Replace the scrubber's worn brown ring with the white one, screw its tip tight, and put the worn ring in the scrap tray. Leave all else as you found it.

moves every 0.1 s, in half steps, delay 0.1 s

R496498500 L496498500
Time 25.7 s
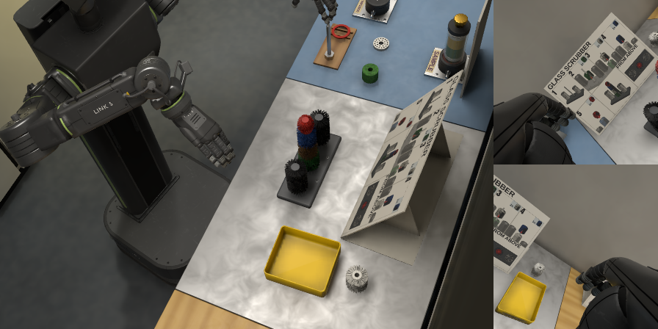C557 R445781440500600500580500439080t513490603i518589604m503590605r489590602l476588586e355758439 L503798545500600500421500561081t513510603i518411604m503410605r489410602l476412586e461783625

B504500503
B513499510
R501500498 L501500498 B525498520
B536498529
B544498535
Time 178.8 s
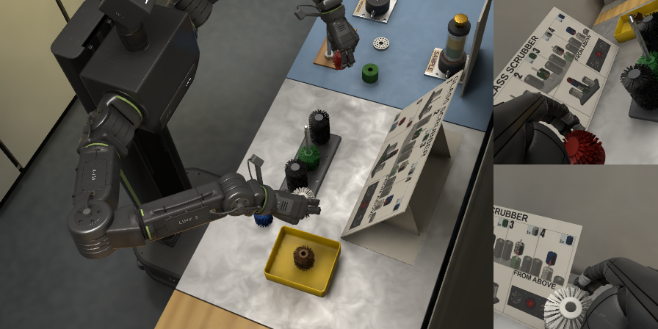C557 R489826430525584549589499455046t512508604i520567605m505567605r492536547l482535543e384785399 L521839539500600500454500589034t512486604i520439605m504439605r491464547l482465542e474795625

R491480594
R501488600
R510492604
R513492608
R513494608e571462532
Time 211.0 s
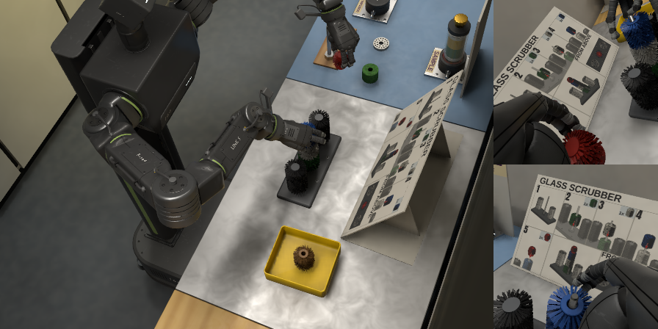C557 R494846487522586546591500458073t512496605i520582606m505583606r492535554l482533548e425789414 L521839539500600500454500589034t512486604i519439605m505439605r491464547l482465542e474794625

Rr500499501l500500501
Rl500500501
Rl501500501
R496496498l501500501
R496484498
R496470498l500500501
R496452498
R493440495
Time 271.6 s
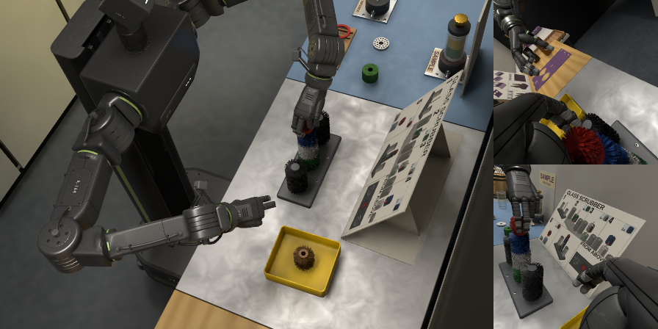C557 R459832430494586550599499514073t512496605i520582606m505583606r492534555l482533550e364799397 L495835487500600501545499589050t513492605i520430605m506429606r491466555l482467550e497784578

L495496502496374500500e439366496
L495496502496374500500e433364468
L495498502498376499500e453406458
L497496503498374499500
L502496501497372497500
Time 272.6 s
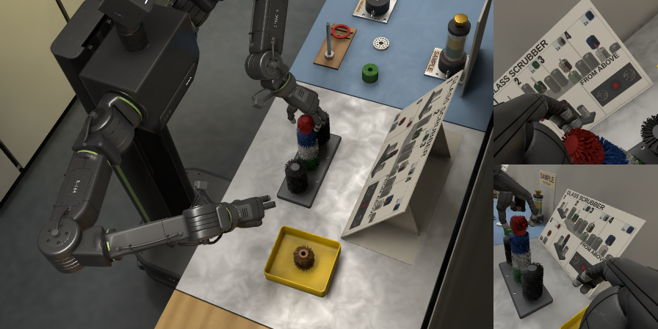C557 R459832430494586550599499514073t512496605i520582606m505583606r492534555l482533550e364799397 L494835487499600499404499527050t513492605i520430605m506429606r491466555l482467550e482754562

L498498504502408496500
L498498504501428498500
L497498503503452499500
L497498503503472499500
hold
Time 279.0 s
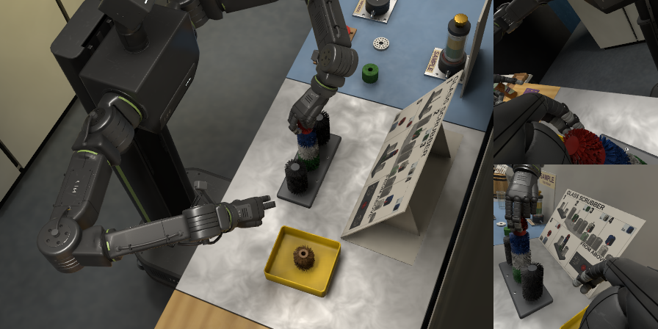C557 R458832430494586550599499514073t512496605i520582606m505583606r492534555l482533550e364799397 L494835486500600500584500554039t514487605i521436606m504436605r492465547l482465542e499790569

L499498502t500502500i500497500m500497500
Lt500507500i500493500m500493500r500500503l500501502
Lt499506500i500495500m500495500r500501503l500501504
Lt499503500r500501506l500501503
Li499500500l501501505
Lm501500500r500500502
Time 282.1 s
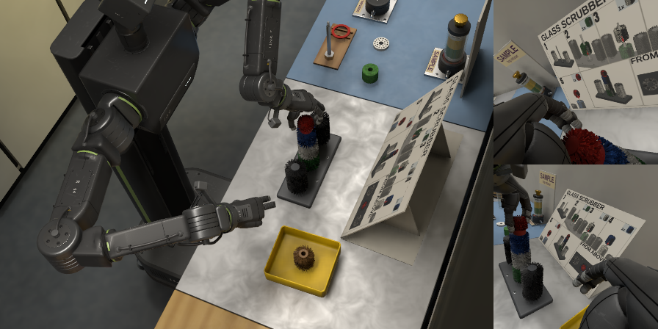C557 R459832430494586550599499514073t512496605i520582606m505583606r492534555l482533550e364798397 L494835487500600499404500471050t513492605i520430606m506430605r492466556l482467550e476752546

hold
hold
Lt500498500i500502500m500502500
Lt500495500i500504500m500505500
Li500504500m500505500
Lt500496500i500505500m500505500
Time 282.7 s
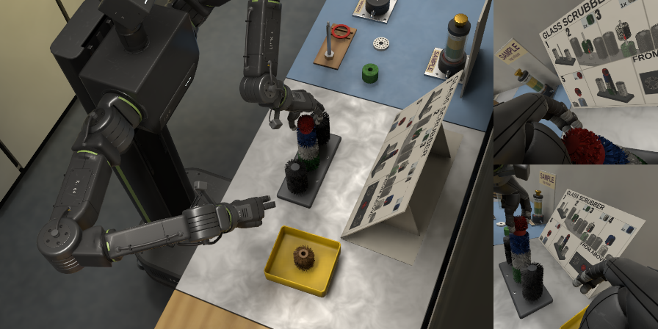C557 R458832430494586550599499514073t512496605i520582606m505583606r492534555l482533550e364798397 L494835487500600500405500469045t513489605i520432606m506433605r492466556l482467550e476753545

Lt500496500i500505500m500505500
L499498502t500496500i500506500m500505500
Lt500500499i500501500m500501500
Lt500491498i500504499m500505498r500500499
Lt501480496i499509498m499509497r500500497l500500498
Lt502472493i499513497m499513496
Lt502474493i499513497l501500498
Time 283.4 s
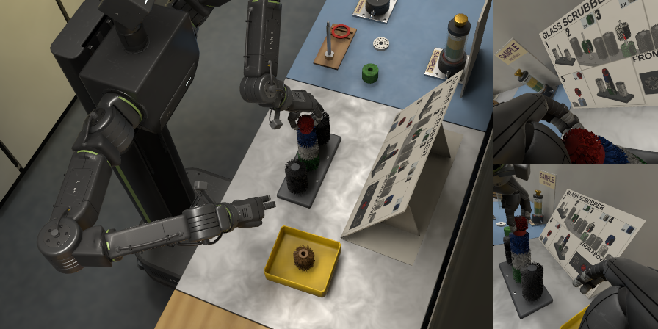C557 R459832430494586550599499514073t512496605i520582606m505583606r492534555l482533550e364798397 L494835487500600500405500469036t513485604i520437605m505437605r492466554l482467549e476753545

Lt502473492i499515496m500515495r500500498l501500498
Lr500500498
Lr499500498l500500498
Li498514497r499500498l500500498
hold
Lr500500498l500500498
hold
L498500504
L498500504498504499500
L499500502498512499500r500499499l500499499
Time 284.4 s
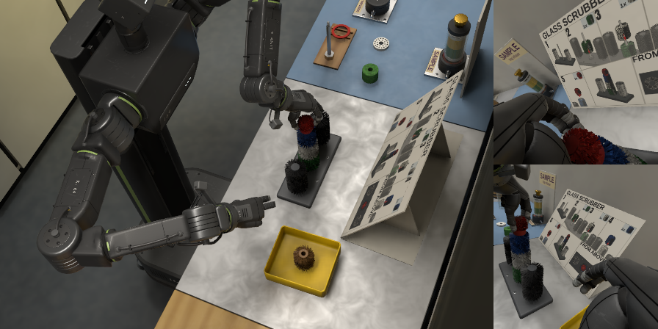C557 R458832430494586550599499514073t512496605i520582606m505583606r492534555l482533550e364798397 L494835487500600500405500469034t513484604i520438605m505438605r492466549l482467544e476753545

L499500502500522500500e500496511
L499500502500532500500
L497500501500544500500
L497500503500558500500r500499499l500499500
L498500504500568500500
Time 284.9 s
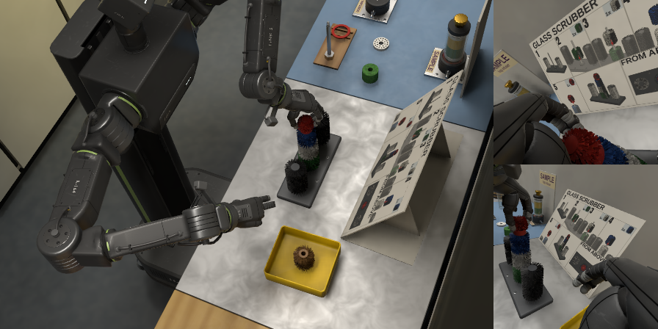C557 R458832430494586550599499514073t512496605i520582606m505583606r492534555l482533550e364798397 L494835487500600500401500485034t513484604i520438605m505437605r492466548l482466543e477752548

L498500504500572500500e518504560
L498500504498574499500
L498500504498574499500
L499498502498574499500
L499498502500574500500e519520562
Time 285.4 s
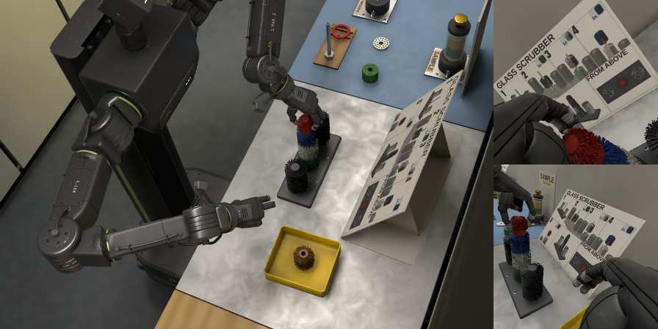C557 R458832430494586550599499514073t512496605i520582606m505583606r492534555l482533550e364798397 L494835487500600500405500533034t513484604i520438605m505437605r492465547l482465543e480753560

L497498501500574500500e523530564
L499498502498574499500e530544567
L498498504498574499500
L498498504498574499500
L499498502500574500500
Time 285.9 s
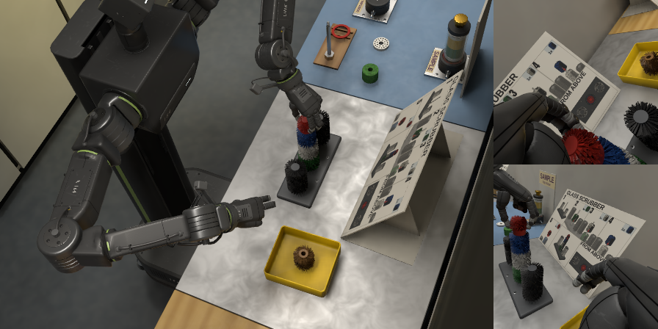C557 R459832430494586550599499513073t512496605i520582606m505583606r492534555l482533550e364798397 L494835487500600500434500575034t512484604i520438605m505438605r492465547l482465543e486759573

L499498502500574500500
L499498502498574499500
L499498502498574499500
L499498502497574501500
L499498502498574499500
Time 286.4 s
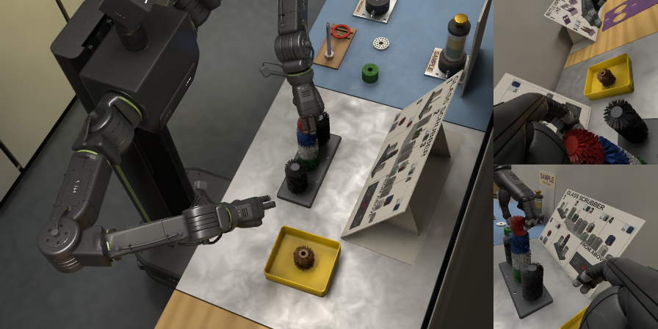C557 R459832430494586550599499513073t512496605i520582606m505583606r492534555l482533550e364798397 L494835487500600500479500598034t513485604i520438605m505438605r492465547l482465543e490768581

L499498502497576501500
L499498502498576499500
L499500502500576500500e524558480
L499498502500576500500
L499498502500576500500
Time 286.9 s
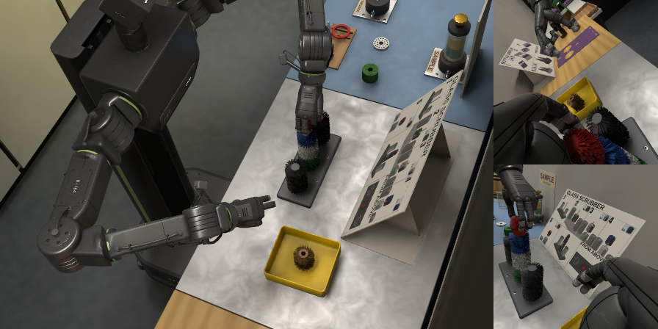C557 R459832430494586550599499513073t512496605i520582606m505583606r492534555l482533550e364798397 L494835487500600500529500596034t514485604i520438605m505438605r492465547l482465543e496782581

L499498502498574499500
L499500502498572499500e513528453
L499500502500564500500
L497500501500554500500e506508455
L497500501500542500500
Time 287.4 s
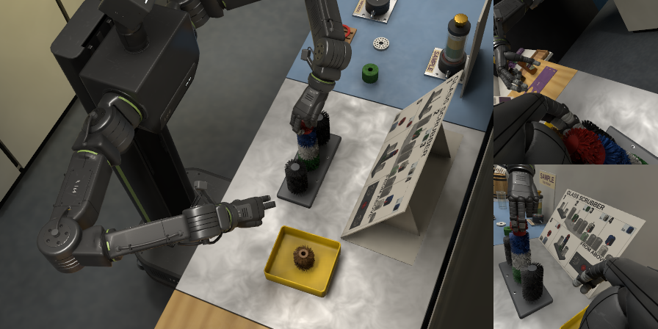C557 R459832430494586550599499514073t512496605i520582606m505583606r492534555l482533550e364798397 L494835486500600499571501570034t514485604i520438605m505438605r492465547l482465543e499789574

L497498501500530500500
Lt499473492r500499499
hold
hold
hold
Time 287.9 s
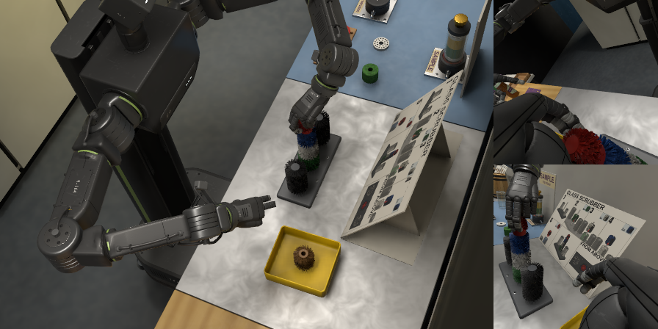C557 R459832430494586550599499514073t512496605i520582606m505583606r492534555l482533550e364799397 L494835486499600499584501554034t514485604i520438605m505438605r492464547l482465543e499790569

Lt499478495i499512498m500511497
Lt500491499i499504499m500504499
Lt500501500i500499500m500499500
L499500502t500501500i500498500
Lt500501500i500498500m500498500
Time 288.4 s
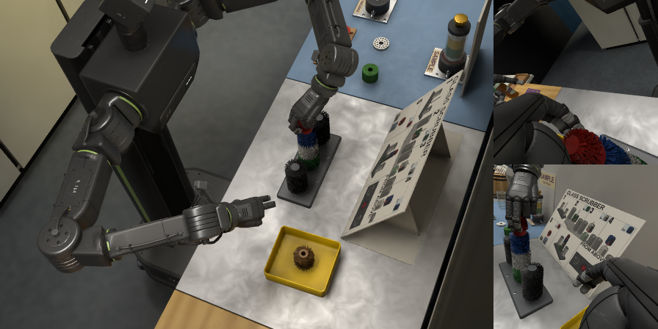C557 R459832430494586550599499514073t512496605i520582606m505583606r492534555l482533550e364799397 L494835486499600499584501554037t514486605i520438605m505438605r492464547l482465543e499790569

Lt500501500i500498500m500498500
L498500504t500504500i500495500m500495500r500500501l500500501
Lt499506500i500494500m500494500r500501503
Lt499504500r500503504l501502504
Lr500502505l500501503
Lt499500500r500501503l501502503
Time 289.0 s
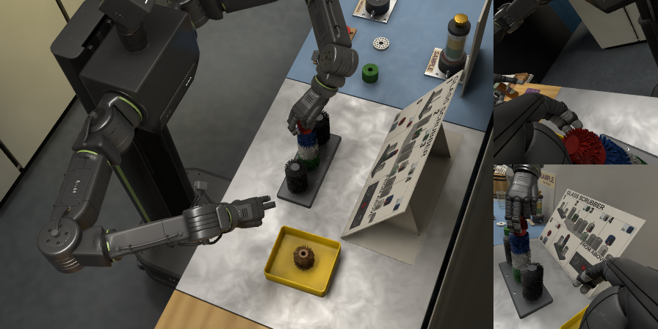C557 R458832430494586550599499514073t512496605i520582606m505583606r492534555l482533550e364799397 L494835486499600500584501554050t513492605i520431606m505431605r492465549l482466544e499790569

Lr500500502l501501502
Lt500499500r500500502l501501502
L499498502500488500500t500499500
L499498502500474500500r500500502l500500501
L498498504500452500500l500500501e494484534
L497498503500434500500r500500502
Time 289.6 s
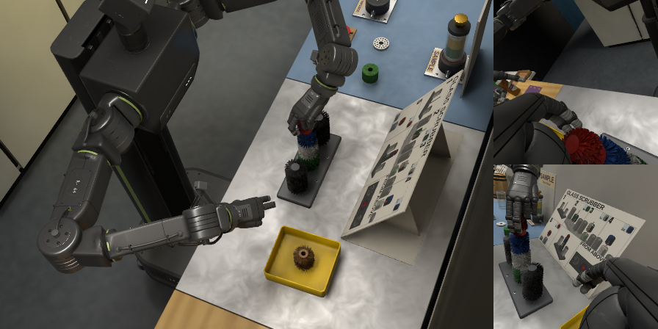C557 R459832430494586550599499514073t512496605i520582606m505583606r492534555l482533550e364799397 L494835486499600500581501559050t513492605i520430606m505430605r492466554l482468549e499789570

L498498504501410498500l500500501e482456558
L498498504500392500500
L498498504498378499500e462412545
L497496503496374500500
L497496503496374500500
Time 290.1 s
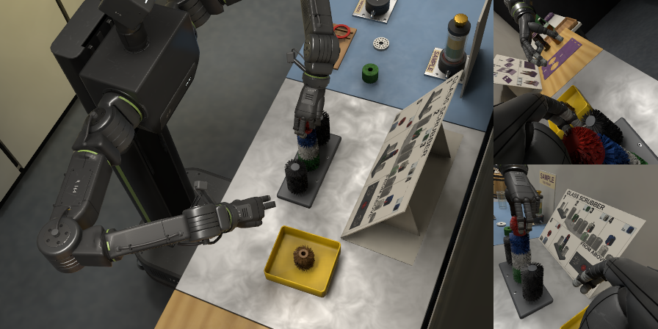C557 R459832430494586550599499514073t512496605i520582606m505583606r492534555l482533550e364798397 L495835487500600502533498595050t513492605i520430606m505430605r492466556l482468550e496780580

L495496502496376500500e436372462
L497496503498374499500e464424457
L499496502498372499500e489468450
L502496501497370497500
L504496500498368495500
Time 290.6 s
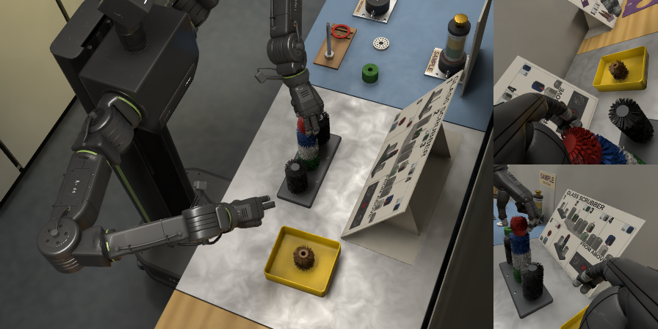C557 R458832430494586550599499514073t512496605i520582606m505583606r492534555l482533550e364798397 L494835487498600501449498586050t513492605i520430606m505430605r492466556l482468550e487761576

L502496501500368496500e471462388
L500496500500370496500e460460379
L497496501502380496500
L497496501502394496500e461478397
L498498504502414496500e459478413
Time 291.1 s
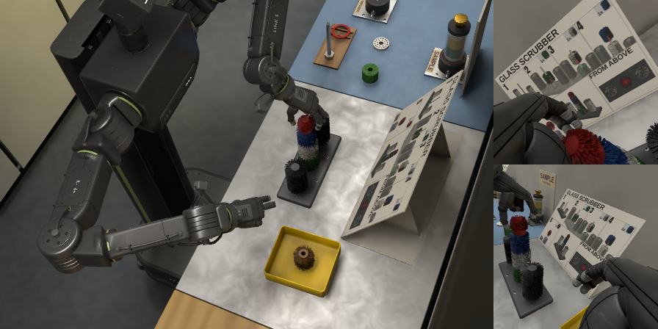C557 R458832430494586550599499514073t512496605i520582606m505583606r492534555l482533550e364799397 L494835487499600499401499514050t513492605i520430606m505430605r492466556l482468550e482755557

L498498504503434499500
L497498503503458499500
hold
hold
hold
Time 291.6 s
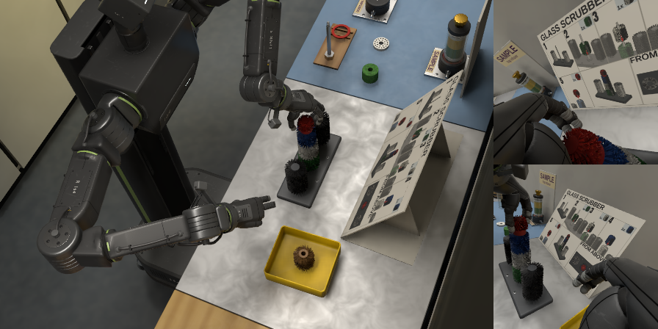C557 R458832430494586550599499514073t512496605i520582606m505583606r492534555l482533550e364798397 L494835487500600500404500471050t513492605i520430606m505430605r492466556l482468550e476752545

hold
Lt500496500i500504500m500505500
Li500505500
Lt500496500m500505500
Lt500496500i500505500m500505500
Lt500496500i500506500m500503500
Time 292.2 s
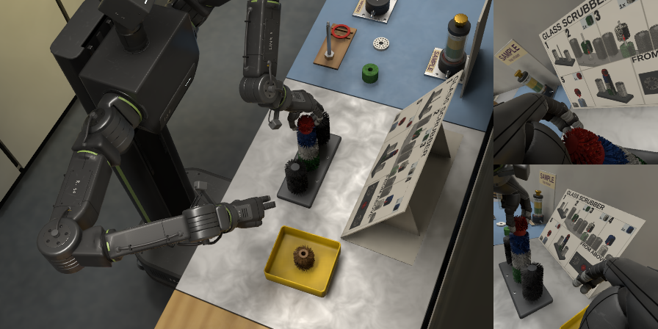C557 R458832430494586550599499514073t512496605i520582606m505583606r492534555l482533550e364799397 L494835487500600500405500470041t513488605i520435606m505435606r492466556l482468550e476752545

Lt500496500m500500499
Lt500500499i500502500m500502500
Lt500491499i499505499m500506499r500500499
Lt501482496i499509498m500511497r500500497l500500498
Lt501479495i498512497m500512496l501500498
Lt502479495
Lt502479495i498512498r500500498l501499498
Lm500512497r500500498
Lt502478494i498512497r500500498l500500498
Li498513497m500512496r500500498l500500498
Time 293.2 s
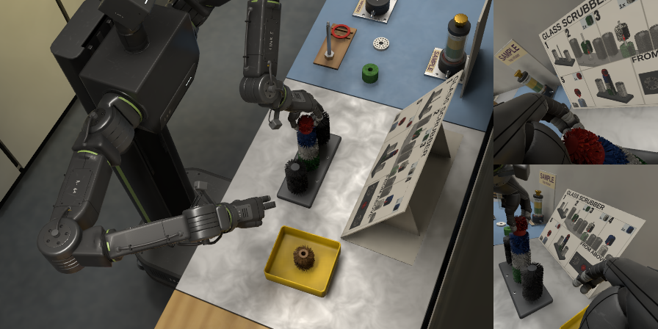C557 R459832430494586550599499514073t512496605i520582606m505583606r492534555l482533550e364799397 L494835487500600500405500470035t513484604i520437606m505437605r492466552l483467547e476752545

hold
Lt502477494m500513496r500500498l500500498
Lt502476493i498514497r500500498l500499498
L498500504
L498500504498504499500t502475493r499499499
L498500504498508499500
L499500502500516500500
L499500502500524500500e501496513
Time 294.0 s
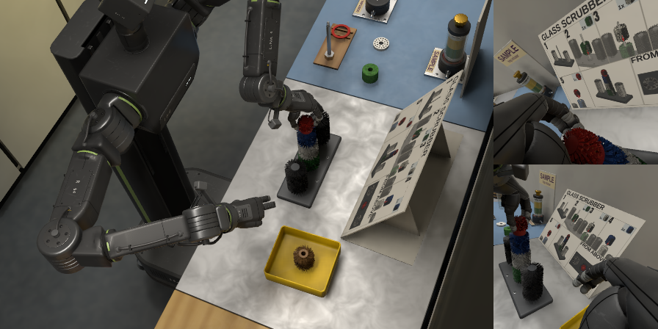C557 R458832430494586550599499514073t512496605i520582606m505583606r492534555l482533550e364799397 L494835487501600500404501472035t513484604i520437605m505437605r492466548l482466543e476752545

L499500502500534500500r500499499l500499499
L498500504500542500500
L497500503500546500500
L497500503500548500500
L498500504500550500500
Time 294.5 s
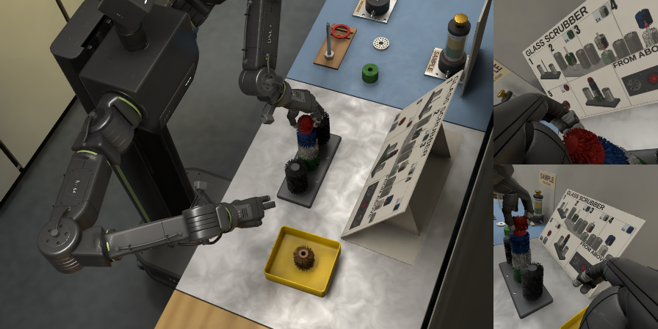C557 R458832430494586550599499514073t512496605i520582606m505583606r492534555l482533550e364799397 L494835487501600500400501494035t513484604i520437605m505437605r492465547l482465543e477752550

L499500502500550500500
L499500502500550500500e513506542
L498500504498548499500
L498500504498550499500
L498500504500550500500
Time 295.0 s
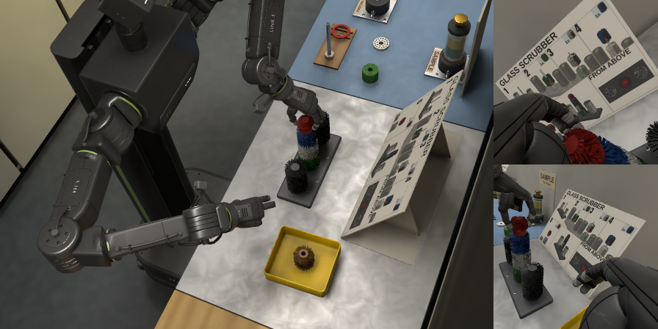C557 R458832430494586550599499514073t512496605i520582606m505583606r492534555l482533550e364799397 L494835487501600500404501528035t513484604i520437605m505437605r492465547l482465543e480752558

L500500504499550502500
L500500504499548502500
L498500504500548500500
L499500502498548499500e526534546
L499500502498550499500
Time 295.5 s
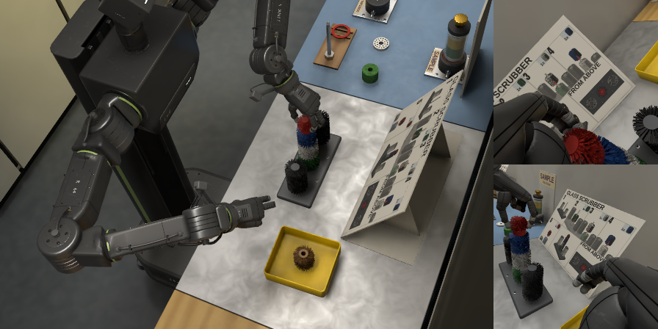C557 R458832430494586550599499514073t512496605i520582606m505583606r492534555l482533550e364799397 L494835487500600500419500558035t513484604i520437605m505437605r492465547l482465543e483756568

L499500502498550499500
L499498502500550500500
L499498502500550500500
L499500502500548500500
L499500502500548500500
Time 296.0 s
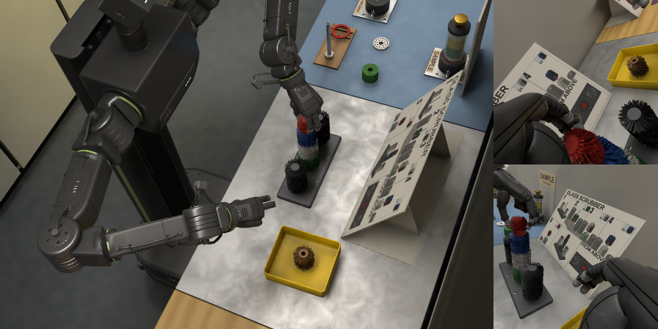C557 R458832430494586550599499514073t512496605i520582606m505583606r492534555l482533550e364799397 L494835487500600500443500582035t513484604i520438605m505437605r492465547l482465543e487761576

L499500502500548500500
L499500502497550501500
L499498502497550501500
L499498502497550501500e518540519
L499500502500550500500
